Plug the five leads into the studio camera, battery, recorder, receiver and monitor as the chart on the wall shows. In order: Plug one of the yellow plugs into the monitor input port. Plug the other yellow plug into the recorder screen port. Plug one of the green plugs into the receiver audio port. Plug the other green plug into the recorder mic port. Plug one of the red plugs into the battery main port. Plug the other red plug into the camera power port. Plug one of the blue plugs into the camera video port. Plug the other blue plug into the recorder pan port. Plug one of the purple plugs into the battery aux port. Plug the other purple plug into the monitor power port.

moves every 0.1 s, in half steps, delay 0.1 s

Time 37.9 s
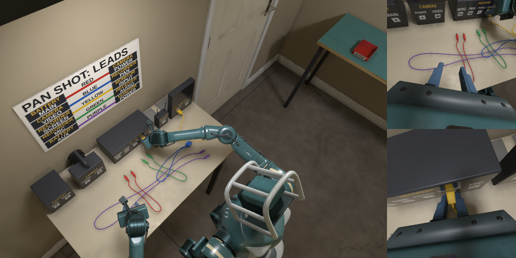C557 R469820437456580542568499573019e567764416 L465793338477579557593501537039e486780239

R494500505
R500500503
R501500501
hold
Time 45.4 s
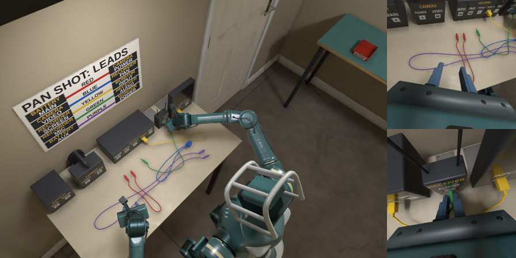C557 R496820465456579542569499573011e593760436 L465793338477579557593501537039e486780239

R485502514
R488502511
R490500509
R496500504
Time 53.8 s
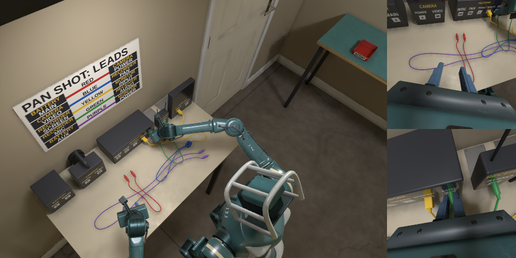C557 R478820447456579543569499573011e576762425 L465793338477579557593501537039e486780239

hold
hold
R503502497499500499516
hold
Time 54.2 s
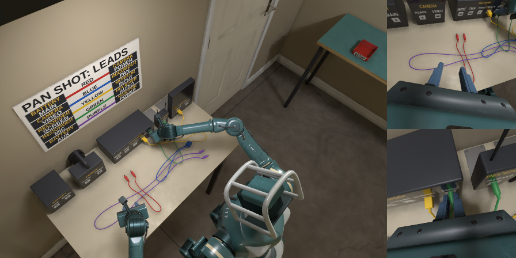C557 R478820447455578543569500573013e576761425 L465793338477579557593501537039e486780239

hold
hold
R501496499 L498502504
R510478488 L493510520500496500500
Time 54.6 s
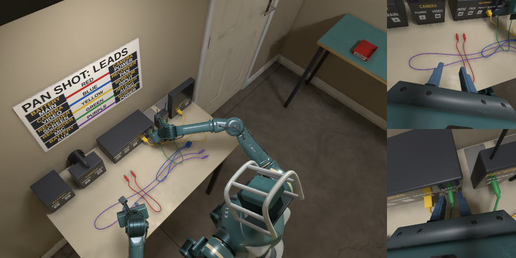C557 R479820447455579543569499573027e577761425 L465793338477579557593501537039e486780239

R525456474 L487520542500490500500
R550436460500498500500 L480532570500484500500
R574432454500496500511 L475542591500482500500
R600444473500490500500 L470548601500480500500
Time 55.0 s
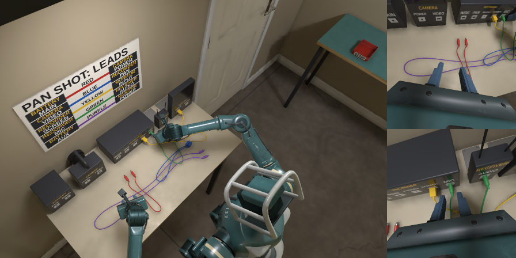C557 R487810440455579542568500574027e582754426 L461798349472579555590500544039e482778246

R620464501500484500500 L470546601501480501500
R628476516499480499500e641484544 L471548602501478501500e467494600
R628478518499478499500e644498536 L473550598500480500500
R625478521499478499500e649516529 L474548578500484500500
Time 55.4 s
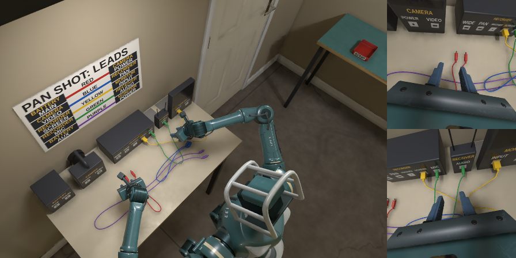C557 R511802440450578537558499581038e607746434 L455809371465579550582500557039e473777266

R626478523499478499500e651532519 L480542559501486501500
R629480523500476497500 L487532539501490501500
R633480524500476497500 L490522525501494501500
R633480524499478499500 L494514514
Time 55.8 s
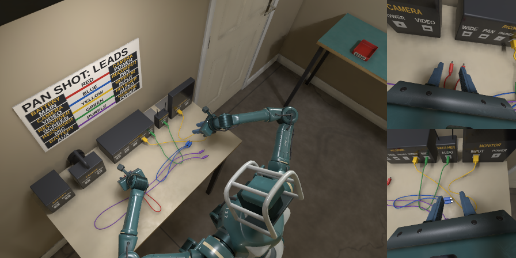C557 R539797445444578528544499590038e639752438 L452817382461579547577500564039e471778281

R625480521499478499500 L497506508
R603484517500482500500
R574492513501488499500
R541498509500494497500
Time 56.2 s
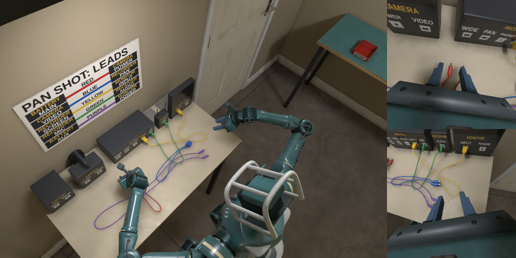C557 R562793449440578520531500595038e665770435 L451818384460579547576501564039e471779283

hold
hold
L500500500
hold
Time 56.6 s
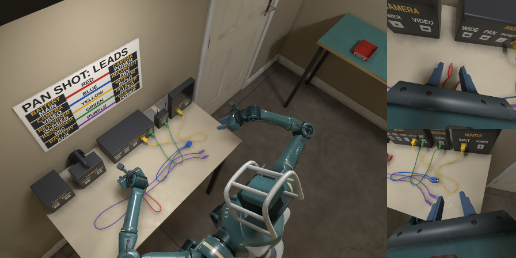C557 R566793449441579519529499596038e669774433 L451818384460579547576500564039e471779283

hold
R501500501 L500500503
hold
R500500503
hold
R500500500
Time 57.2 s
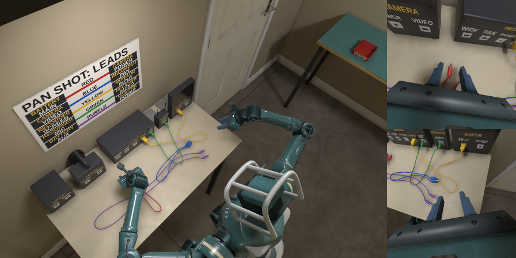C557 R566793450441579519529499596038e669774433 L451818384460579547576500564039e471779283

hold
L503512500500498500488
L503530500
L501544499
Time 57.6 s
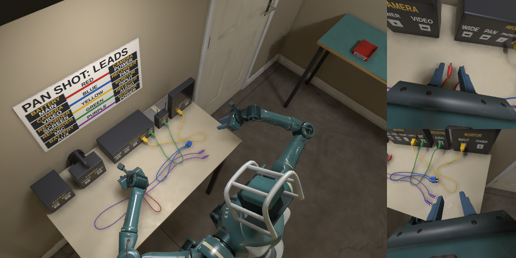C557 R566793450441579519529499596038e669774433 L451820384459579547576501565029e470779283

L500548500
L499538501
L499524501
L500512500499500499474
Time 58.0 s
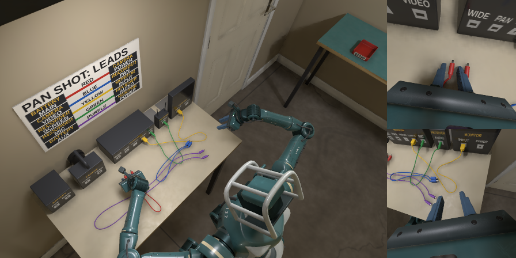C557 R566793450441579519529499596038e669774433 L451829385459579547576501565027e470783284

hold
hold
hold
hold
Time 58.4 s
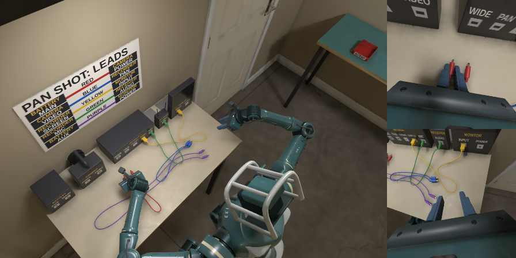C557 R566793450441579519529499596038e669774433 L451829384460579546576501565011e470784284

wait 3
L501492501
L500470500
L488442487
L473426462500498500500
